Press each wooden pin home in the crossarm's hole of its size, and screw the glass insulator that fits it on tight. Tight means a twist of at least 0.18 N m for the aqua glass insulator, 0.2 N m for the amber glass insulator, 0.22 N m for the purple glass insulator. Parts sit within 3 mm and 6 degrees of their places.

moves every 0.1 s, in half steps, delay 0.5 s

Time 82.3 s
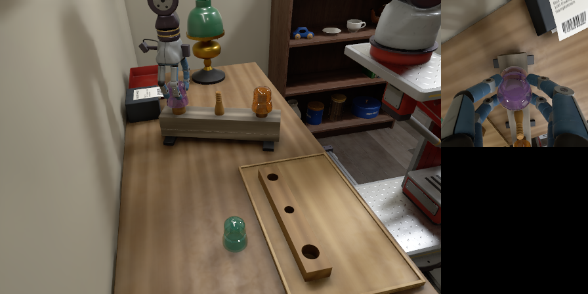C536 R465605464500600500526500596041t519472647i518528647m482529647r482471647e539483470

R500500500500380498500
R500498500500380498500t500501500
R500500500500380500500i500499500
R500500500500380500500
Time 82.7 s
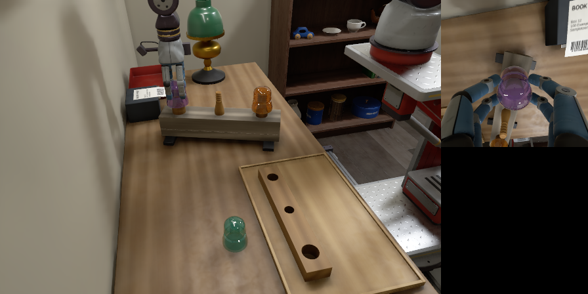C536 R465605464499600500473500596051t519467646i518534647m482533647r482467646e539483470

R500500500500380500500
R500500500500382500500
R500500500500382500500
R500500500500380500500
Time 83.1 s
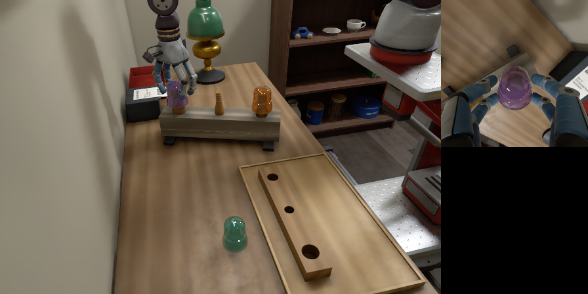C536 R466605464500600500411500545056t518464646i518536647m482535647r482465647e539483470

R500500500500380500500
R500500500500380500500
R500500500500380500500
R498500500500380500500
